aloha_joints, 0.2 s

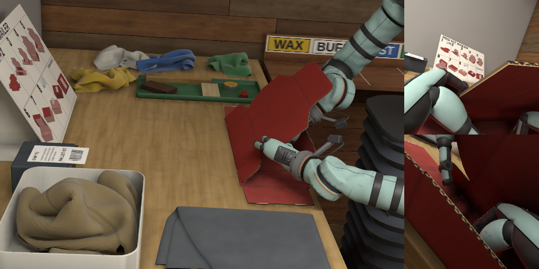R joints 35 20 -64 113 21 -99 96, 395 20 13, 19 5 -98, 96 21 20, 0, tips 11 41 102, 17 37 103, 2 39 103. L joints 2 24 -15 104 112 -31 -8, 436 103 76, 15 -95 -26, -95 -7 -31, 49, tips 5 16 100, 18 -45 105, 3 -47 106. Torso joints 260. Base. Camera 615 1386 645, -2 -92 -40, -100 -1 7
[0.026, 0.411, -0.267, 1.812, 1.950, -0.535, -0.144, 0.61, 0.005, 0.016, 0.100, 0.018, -0.045, 0.105, 0.003, -0.047, 0.106, 0.604, 0.351, -1.122, 1.967, 0.361, -1.730, 1.684, 0.00, 0.011, 0.041, 0.102, 0.017, 0.037, 0.103, 0.002, 0.039, 0.103, 0.260, 0.000, 0.000, 0.000]

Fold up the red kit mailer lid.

[0.010, 0.376, -0.245, 1.802, 1.976, -0.564, -0.216, 0.59, 0.005, 0.016, 0.100, 0.018, -0.044, 0.105, 0.003, -0.044, 0.105, 0.604, 0.356, -1.135, 1.941, 0.349, -1.706, 1.686, 0.00, 0.016, 0.063, 0.089, 0.016, 0.022, 0.095, 0.005, 0.032, 0.099, 0.260, 0.000, 0.000, 0.000]
